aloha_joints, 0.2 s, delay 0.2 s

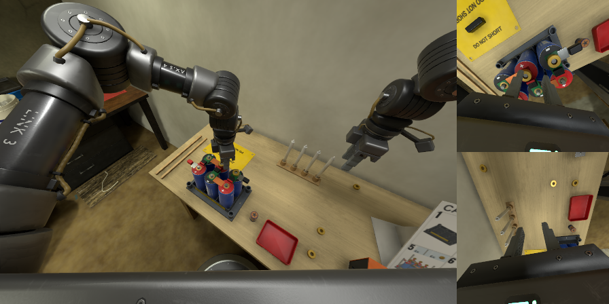R joints 134 54 -126 129 -76 20 98, 406 -369 299, 0 0 -100, -87 49 0, 37. L joints 110 -1 -115 98 -63 17 109, 476 8 207, 0 1 -100, -98 -18 0, 38. Torso joints 802. Base. Camera 128 -1 674, 65 -1 -76, -1 -100 0
[1.921, -0.026, -2.000, 1.716, -1.096, 0.288, 1.910, 0.35, 2.338, 0.951, -2.191, 2.251, -1.334, 0.345, 1.714, 0.33, 0.802, 0.000, 0.000, 0.000]

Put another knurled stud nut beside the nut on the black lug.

[1.926, -0.030, -1.994, 1.727, -1.099, 0.285, 1.925, 0.35, 2.346, 0.963, -2.191, 2.266, -1.338, 0.343, 1.716, 0.33, 0.802, -0.009, 0.000, -0.024]
